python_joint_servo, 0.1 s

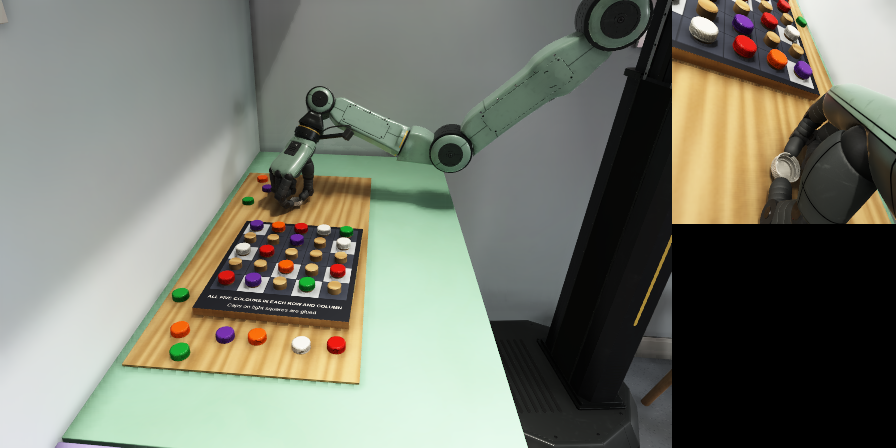R joints 16 37 74 34 -93 -58, 730 -59 11, 0 0 -100, 64 76 1, 14, tips 22 33 128, 23 78 130, 8 52 85, -13 49 75. Torso joints 539. Base. Camera 672 979 527, -4 -87 -48, -100 4 1
arm.servo_j([0.278, 0.648, 1.292, 0.587, -1.625, -1.020])
arm.gripper.move(0.014)
arm.move_thumb(0.022, 0.033, 0.128)
arm.move_index(0.023, 0.078, 0.130)
arm.move_middle(0.008, 0.052, 0.085)
arm.move_ring(-0.013, 0.049, 0.075)
torso.move(0.539)
base.move(0.000, 0.000, 0.000)

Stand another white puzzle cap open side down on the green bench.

arm.servo_j([0.278, 0.660, 1.304, 0.588, -1.644, -1.006])
arm.gripper.move(0.011)
arm.move_thumb(0.022, 0.034, 0.128)
arm.move_index(0.023, 0.076, 0.129)
arm.move_middle(0.008, 0.052, 0.082)
arm.move_ring(-0.013, 0.049, 0.072)
